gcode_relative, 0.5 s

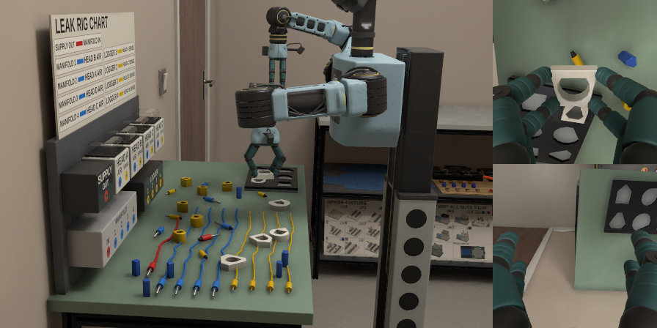R 274 -388 286, 0 0 -100, 0 100 0, 112, tips 19 -66 131, 19 66 131, -19 66 131, -19 -66 131. L 314 -4 77, 0 0 -100, 99 17 0, 42, tips 19 28 131, 19 -31 131, -19 -24 130, -19 23 130. Base. Camera 326 1698 542, 2 -97 -25, -100 -3 2

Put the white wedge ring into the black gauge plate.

T1 G91 G1 X0.0 Y-0.3 Z-0.1
T2 G91 G1 X-44.7 Y-54.8 Z-30.1 A0.2 B-0.3 C-8.1 S27.6
